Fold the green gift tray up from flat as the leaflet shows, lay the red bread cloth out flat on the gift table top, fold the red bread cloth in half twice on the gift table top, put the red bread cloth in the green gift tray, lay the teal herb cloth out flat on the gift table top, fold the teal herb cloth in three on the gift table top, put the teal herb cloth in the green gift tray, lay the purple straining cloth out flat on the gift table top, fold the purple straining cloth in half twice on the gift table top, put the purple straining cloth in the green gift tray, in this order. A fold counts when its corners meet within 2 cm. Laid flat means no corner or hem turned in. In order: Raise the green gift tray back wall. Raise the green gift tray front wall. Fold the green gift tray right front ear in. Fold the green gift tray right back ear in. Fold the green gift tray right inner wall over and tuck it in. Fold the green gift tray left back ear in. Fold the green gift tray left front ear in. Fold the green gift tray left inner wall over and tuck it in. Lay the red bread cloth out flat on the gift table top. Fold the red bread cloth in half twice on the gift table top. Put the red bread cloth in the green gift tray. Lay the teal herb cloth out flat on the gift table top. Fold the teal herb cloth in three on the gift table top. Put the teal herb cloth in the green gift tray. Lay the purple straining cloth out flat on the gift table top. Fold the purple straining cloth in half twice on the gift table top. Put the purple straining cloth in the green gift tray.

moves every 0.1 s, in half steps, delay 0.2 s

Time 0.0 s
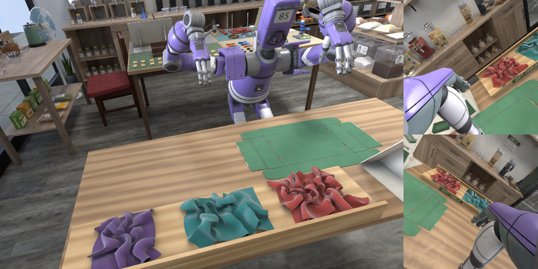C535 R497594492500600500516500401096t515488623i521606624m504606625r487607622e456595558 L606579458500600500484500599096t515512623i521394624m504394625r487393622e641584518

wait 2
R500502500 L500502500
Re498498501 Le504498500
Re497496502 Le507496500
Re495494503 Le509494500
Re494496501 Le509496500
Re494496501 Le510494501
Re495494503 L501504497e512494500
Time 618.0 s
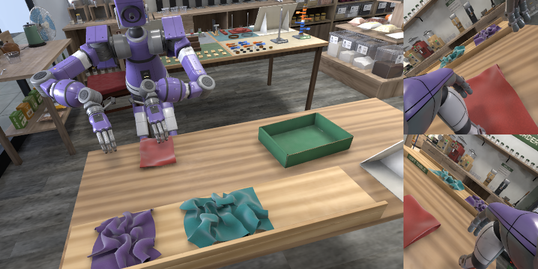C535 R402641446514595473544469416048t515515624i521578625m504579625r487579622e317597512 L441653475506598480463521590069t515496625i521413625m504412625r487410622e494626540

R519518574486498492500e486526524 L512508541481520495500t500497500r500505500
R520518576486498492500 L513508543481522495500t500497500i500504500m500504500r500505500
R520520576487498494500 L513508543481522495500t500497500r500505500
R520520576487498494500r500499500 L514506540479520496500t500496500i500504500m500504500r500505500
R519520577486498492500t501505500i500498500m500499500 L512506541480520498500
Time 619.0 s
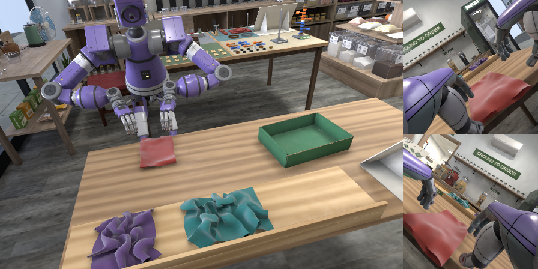C535 R413650485528582450541443429042t515519624i521575625m504576625r487577622e313616526 L447655495500584445500555584048t515487625i521423625m504423625r487422622e518624566

R520544507490500494500 L500530500487504501500t500498500i500501500m500501500
R522544506490500494500 L501530502487504501500i500499500
R522542506490500494500 L499528503487504501500m500499500
R521540504490500494500 L499526503487504501500i500499500
R513524502494500497500e515516503 L498516501
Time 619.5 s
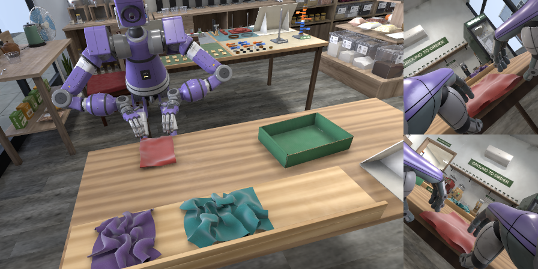C535 R418659490532576443537435434043t515518624i521576625m504576625r487577622e318627531 L448661496497576435504565576043t515483625i521425625m504425625r487423622e520625574

R504510502
hold
hold
R502500492r500499500 L500500491t500499500i500501500m500501500r500501500
R507498484r500498500 L500500484m499500500r500502500
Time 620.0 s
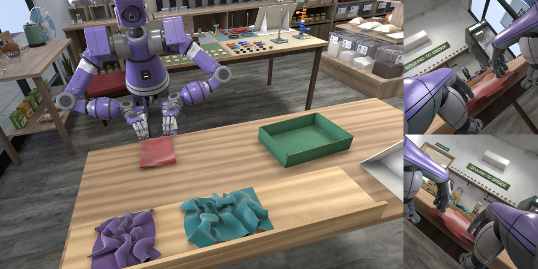C535 R421665491534572440535430437043t515518624i521576625m504576625r487577622e321631533 L447665497495572431505569572044t515483625i521424625m504424625r487423622e519627576

R508498482t500505500i500498500m500499500 L500498479t500494499i500503500m500501500
R506498483t500502500 L500498479t500499500i500501500
R506500483t500504500i500497500m500498500r500495500 L498498480t500495499i500503500m500502500e498496485
R507498484t500501500m500498500r500497500 L499498482t500499500i500503500m500503500r500503500e500496484
R504496491i500499500m500499500r500495500 L500496488i500502500m500501500r500504500
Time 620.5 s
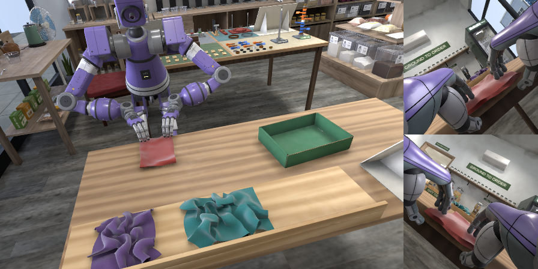C535 R422664487534572440535431437039t515520624i521575625m504575625r487575622e322631531 L447664492495572431505569572039t515480624i521426625m504425625r487424622e518628573

R500494500t500506499i500497499m500498499r500496500 L500494500t500494499i500504499m500502499r500507500
R499494503t500504500i500496500m500495500r500496500 L501492502t500497500i500505500m500504500r500504500
R498494504503500501500i500493500m500493500r500495500 L501494502t500497500m500507500r500506500
R498494504t500502501i500497501m500496501r500495500 L501494502503500501500t499498501i500504501r500506500
R499494503t500505500i500496500m500495500r500494500 L501492502t499495500i500505500m500505500r500506500
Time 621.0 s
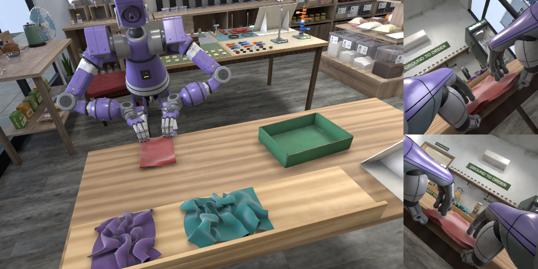C535 R423663485534572440535431437030t515525624i521570625m504571625r487568622e323631530 L447663491495572431505569572029t516475624i521432625m504429625r487431622e518627571

R498496504501500502500t500504500i500495500m500495500r500495500 L501494502t500497500i500506500m500505500r500505500
R498496504t500504500m500495500r500494500 L502496503502500499500t500496500i500507500r500506500
R498496504t500504500i500495500m500495500 L500496504t500496500i500506500m500505500
R498496504503500501500i500495500m500495500r500494500 Li500506500m500505500r500506500
R498496504t500504500i500495500m500495500r500494500 L499498503t500496500i500507499m500505500r500506500
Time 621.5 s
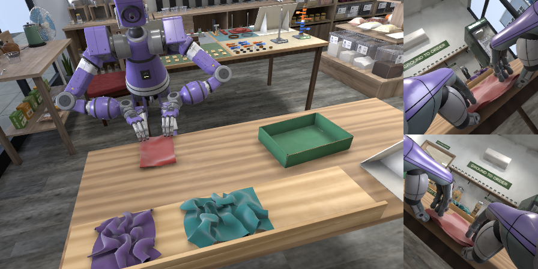C535 R422662486534573441536432436018t515530624i521563625m504563625r487560622e322630530 L447662491495574432505568573017t515470624i521440626m504437625r487440622e519626572

R499496505t500504500i500495500m500495500r500494500 L499496503503502501500t500496500i500506500m500505500r500506499
Rt500504500i500495500m500495500r500494500 Lt500496500i500506500m500505500r500506499
Rt499505500i500495500m500495500r500494500 L500498500500500500500t500495500i500505499m500505500r500506500
R500500500t499505500i500495500m500495500 Lt500495500i500506498m500505500
Rt500505500i500494500m500494500 Lt500494500m500505500r500503500
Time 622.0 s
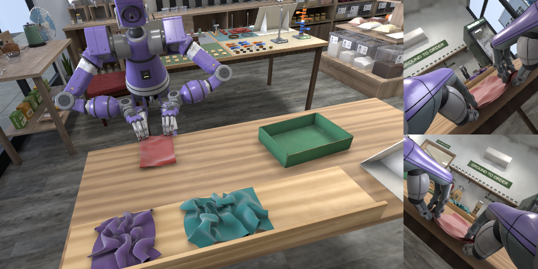C535 R422661487533574442536433435006t516535624i521556626m504556626r487552622e322630531 L447661492495574433506567574004t515465624i521447626m504444625r487448621e519625572

Rt500506500i500493499m500494500 Lt500493500m500506500
Rt500508499i500493498m500494499 Lt500496499i500503499m500505499
Rt501511497m500496498 Lt501488496i499506498m500505497
R501498497t501519494i499491497m501494497 L499498498t501481493i498510496m501506496
R501486495503500501500t502525491i498488496m501492496 L501488495503500501500t502477491i498513495m501507496
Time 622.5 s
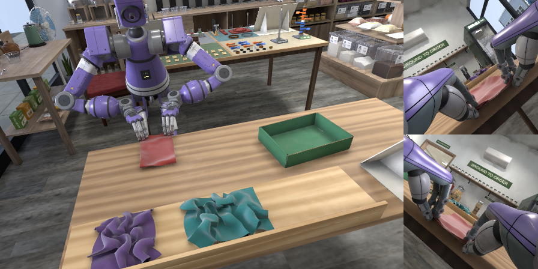C535 R422661487533574442536433435000t515535626i521550626m503551627r487548622e322629531 L447661492495574433506567574000t515464626i522449626m504449627r487452622e519625572

R503476489504500502500t502525491m501491496e501484481 L501476490504500500500
R504472486504500502500 L502472487506500499500t502478492
R504470484505500504500 L503468485506500499500
R506462478506500503500 L504462479506500499500
R507454473507500505500 L506456474507500500500e509472472
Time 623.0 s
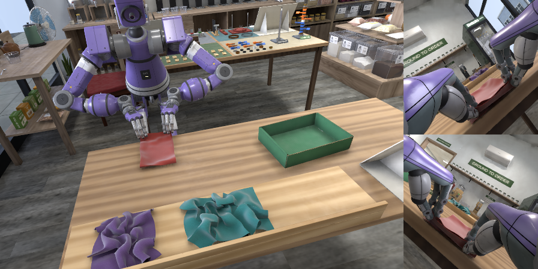C535 R422656485532576444537435434000t514536626i520550625m503550627r487548622e322627528 L448656490495576436506564576000t515463625i521450626m504449626r487453622e520623570

R507450468507500505500 L507452468509500500500
R507450468507500505500 L508450466511500499500
R507452468509500504500e510466465 L506450467509500500500
R507458473507500505500e509466467 L507458473507500500500
R504474484504500502500e505480481 L505476485504500500500
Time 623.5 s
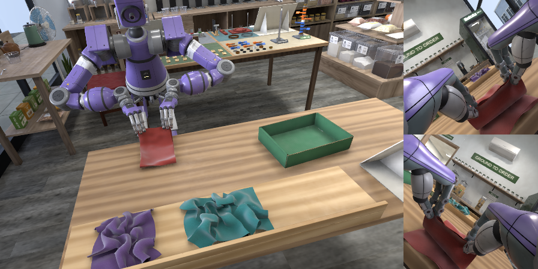C535 R424644478529581449540441429000t514536626i520550625m503550627r487548622e324621520 L449644482496581442506558581000t515463625i521450626m504449626r487453622e522616563

L501492495
hold
hold
hold
hold
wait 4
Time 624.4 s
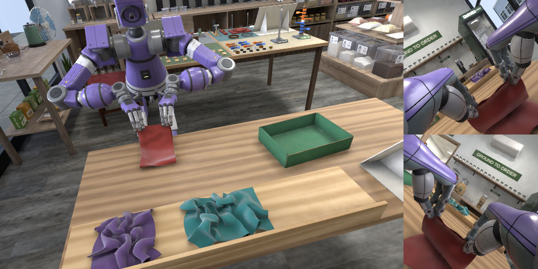C535 R425640475528583451541444428000t514536626i520550625m503550627r487548622e325617516 L450640479496583444506556583000t515463625i521450626m504449626r487453622e522612559

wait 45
R505478476504500502500 L504478479504500500500
R509456456507500505500 L510456457509500500500
R512446445507500505500 L511446447509500500500
R512446445507500505500 L511446447509500500500e499454462
R512448449509500504500 L512448452509500500500e498452464
R511448447509500504500 L512448449509500500500
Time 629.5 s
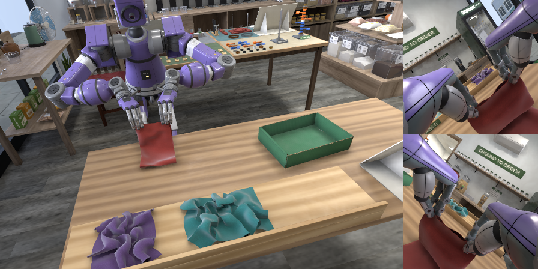C535 R426633467526585455542448426000t514537626i520550625m503550627r487547622e328612511 L451632472496585448506552585000t515462625i521450626m504449626r487453622e522607554

R511458443506500503500e520460475 L512458445509500500500
R514472439505500504500e522466478 L512470440506500499500
R514476437504500502500e527472478 L514474439506500499500
R514476437505500501500 L515478441506500499500
R514476437506500503500 L515474441504500500500
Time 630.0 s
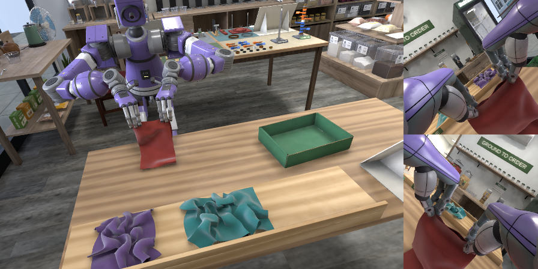C535 R430621451522590461544455422000t514537626i520550625m503550627r487547622e334602503 L455620456497589455507545589000t515462625i521450626m504449626r487453622e520597545

R514476439 L513476442504500500500
R513488446504500502500 L511488447504500500500
R510498453 L511500455
R509506456501500502500 L511506459502500499500
R510506457501500502500 L510506457502500499500e482490480
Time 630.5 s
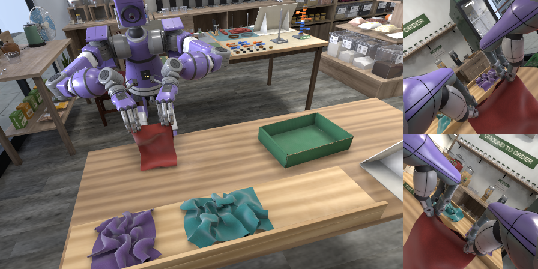C535 R434616435520592466545460420000t514537626i520550625m503550627r487547622e342596498 L458616442497592460507540592000t515462625i521450626m504449626r487453622e514592537

R509506456503500501500 L510504457503500501500
R508506458e526488492 L509506463
R506504474 L506504478
hold
hold
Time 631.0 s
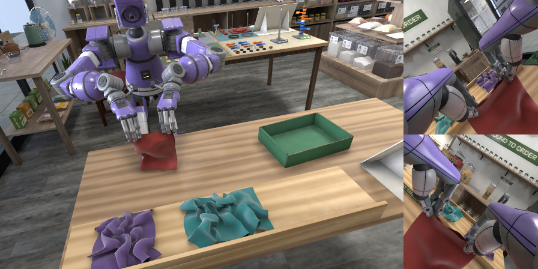C535 R436618425519593468546462419000t514537626i520550625m503550627r487547622e350594496 L460617432497593462507538592000t515462625i521449626m504449626r487453622e509590532

hold
L502500499
L502500499502500499500
hold
hold
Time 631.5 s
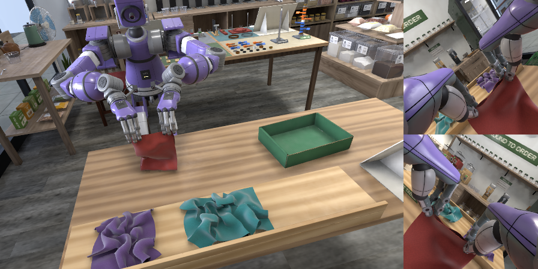C535 R436618424519592467546462420000t514537626i520550625m503550627r487547622e350594495 L461618431497593462507538592000t515462625i521449626m504449626r487453622e509590532

hold
hold
hold
hold
hold
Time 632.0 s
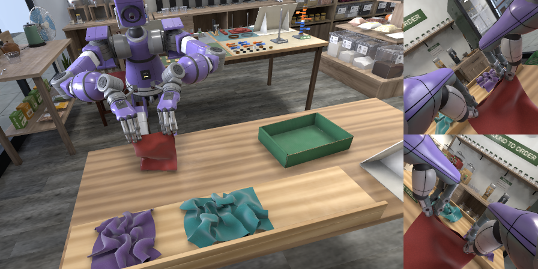C535 R436618424519592467546462420000t514537626i520550625m503550627r487547622e350594495 L461617431497593463507537592000t515462625i521449626m504449626r487453622e509590532

R501494490 L502496492498500501500
R503490482497500499500 L505492481
R505488476 L507490475497500499500
R504490475497500499500 L505488476496500500500
R505490476497500499500 L504488479496500500500
